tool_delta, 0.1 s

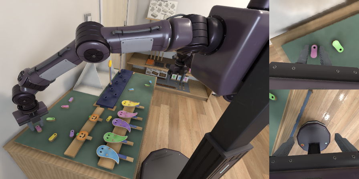R 338 469 826, 0 100 0, 94 0 33, 110. L -405 558 430, -12 99 10, 65 0 76, 28. Base. Camera 1383, 6 57 82, 99 -11 0

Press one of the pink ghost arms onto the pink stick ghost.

R500500500500500500500 L499500506500500500500 B500500500
